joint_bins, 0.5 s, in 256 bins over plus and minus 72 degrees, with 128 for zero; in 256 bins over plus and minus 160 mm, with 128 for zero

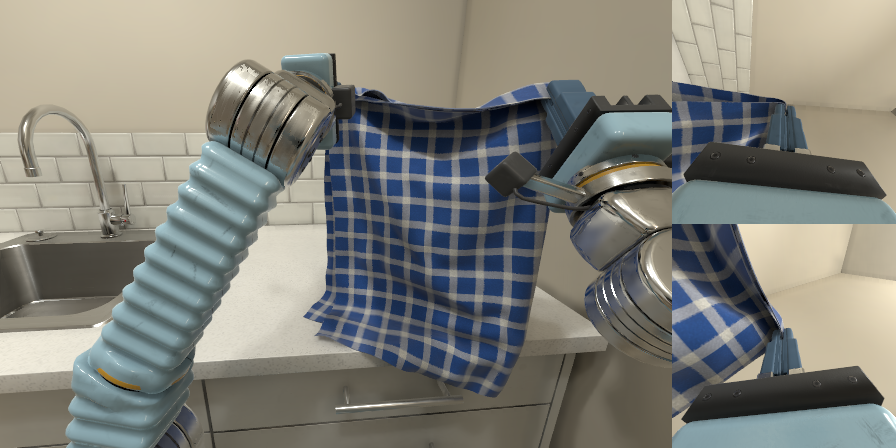R joints -46 64 89 55 5 -25 5, 249 406 1240, 18 76 63, -15 -61 78, 3. L joints 0 -51 9 82 -94 62 -58, 12 541 1259, 27 93 23, -7 -22 97, 3. Torso joints 251. Camera -21 95 1200, 9 95 -29, 100 -9 0

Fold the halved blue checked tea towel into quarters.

127 135 123 128 129 131 129 0 123 126 113 137 128 126 133 0 128
